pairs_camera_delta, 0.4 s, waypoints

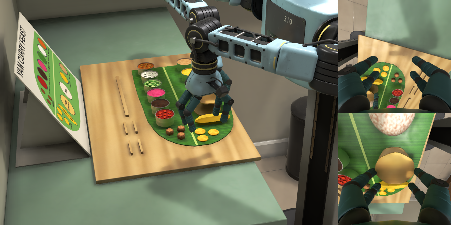R 113 -45 1593, 8 95 29, 98 -13 15, 75, tips 19 -44 131, 19 47 131, -19 39 132, -19 -40 132. L 86 16 1371, 3 86 51, -90 25 -37, 70, tips 18 43 129, 19 -43 129, -19 -43 129, -19 43 129. Base. Camera 843, -3 -86 -51

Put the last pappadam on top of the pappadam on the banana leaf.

R: position x=+0 y=+18 z=+10 grip=-14 thumb thumb_x=+0 thumb_y=+4 thumb_z=+0 index index_x=+0 index_y=-6 index_z=+1 middle middle_x=+0 middle_y=+0 middle_z=+0 ring ring_x=+0 ring_y=+0 ring_z=+0 | L: position x=+0 y=+0 z=+0 grip=-1 thumb thumb_x=+0 thumb_y=+0 thumb_z=+0 index index_x=+0 index_y=+0 index_z=+0 middle middle_x=+0 middle_y=+0 middle_z=+0 ring ring_x=+0 ring_y=+0 ring_z=+0 | base forward=+0 left=+0 turn_left=+0.0
